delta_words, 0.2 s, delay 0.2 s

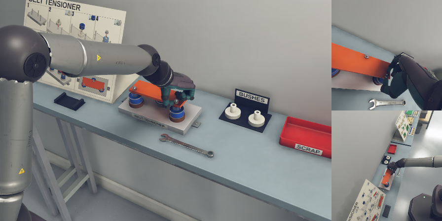R -7 685 849, -2 100 -1, 75 2 66, 10, tips 17 29 106, 18 65 108, 7 44 74, -10 41 65, -22 39 59. Base. Camera 1641, -4 64 77, 100 6 0

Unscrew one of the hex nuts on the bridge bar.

R up 4 cw 50 tipright 1 open 1t500500500i500500500m500500501r500500500l501500501 B500500500
